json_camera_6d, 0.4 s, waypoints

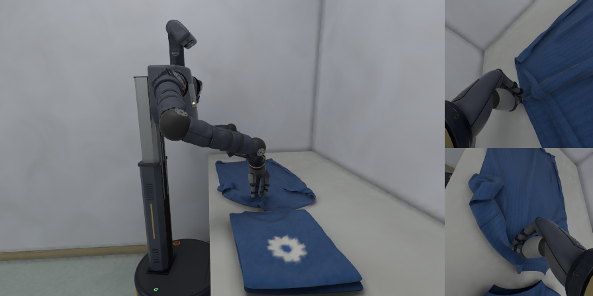R 130 191 950, -5 100 2, 32 0 95, 0, tips 17 38 126, 21 52 126, 9 52 127, -12 47 122, -28 49 110. L 171 64 1538, 5 97 24, -99 7 -8, 0, tips 12 -43 123, 22 -48 125, 3 -50 126, -12 -47 122, -28 -49 110. Base. Camera 447, -2 -97 -23
{"right": {"position": [0.130, 0.191, 0.950], "rotation": [-0.945, -0.058, 0.321, 0.322, -0.003, 0.947], "gripper": 0.000, "thumb": [0.017, 0.038, 0.126], "index": [0.021, 0.052, 0.126], "middle": [0.009, 0.052, 0.127], "ring": [-0.012, 0.047, 0.122], "little": [-0.028, 0.049, 0.110]}, "left": {"position": [0.171, 0.064, 1.538], "rotation": [0.095, 0.233, -0.968, -0.994, 0.072, -0.080], "gripper": 0.000, "thumb": [0.012, -0.043, 0.123], "index": [0.022, -0.048, 0.125], "middle": [0.003, -0.050, 0.126], "ring": [-0.012, -0.047, 0.122], "little": [-0.028, -0.049, 0.110]}, "base": [0.000, 0.000, 0.000]}

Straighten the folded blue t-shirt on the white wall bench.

{"right": {"position": [0.127, 0.204, 0.958], "rotation": [-0.937, -0.066, 0.342, 0.348, -0.131, 0.928], "gripper": 0.000, "thumb": [0.021, 0.080, 0.103], "index": [0.019, 0.030, 0.115], "middle": [0.005, 0.038, 0.119], "ring": [-0.012, 0.047, 0.122], "little": [-0.028, 0.049, 0.110]}, "left": {"position": [0.172, 0.071, 1.538], "rotation": [0.095, 0.233, -0.968, -0.994, 0.072, -0.080], "gripper": 0.000, "thumb": [0.020, -0.077, 0.104], "index": [0.018, -0.027, 0.114], "middle": [0.005, -0.039, 0.120], "ring": [-0.012, -0.047, 0.122], "little": [-0.028, -0.049, 0.110]}, "base": [0.000, 0.000, 0.000]}
